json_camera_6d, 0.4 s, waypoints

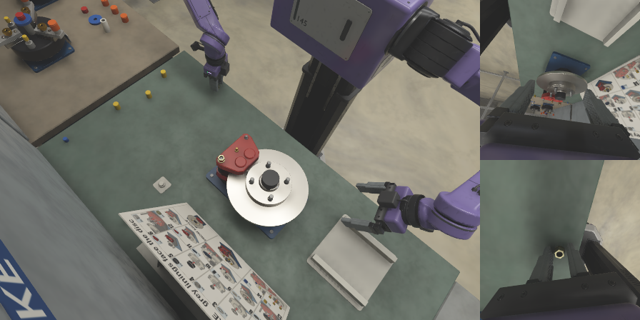R -88 -286 1104, -4 44 90, 41 -81 41, 30. L 287 111 728, -59 3 81, -51 76 -40, 94. Base. Camera 888, 5 -44 -90
{"right": {"position": [-0.088, -0.286, 1.104], "rotation": [-0.910, -0.389, 0.145, 0.413, -0.812, 0.413], "gripper": 0.030}, "left": {"position": [0.287, 0.111, 0.728], "rotation": [0.627, 0.647, 0.434, -0.509, 0.762, -0.401], "gripper": 0.094}, "base": [0.000, 0.000, 0.000]}

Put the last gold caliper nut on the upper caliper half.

{"right": {"position": [-0.088, -0.286, 1.105], "rotation": [-0.910, -0.389, 0.145, 0.413, -0.811, 0.414], "gripper": 0.024}, "left": {"position": [0.287, 0.111, 0.728], "rotation": [0.625, 0.651, 0.430, -0.513, 0.759, -0.401], "gripper": 0.094}, "base": [0.000, 0.000, 0.000]}
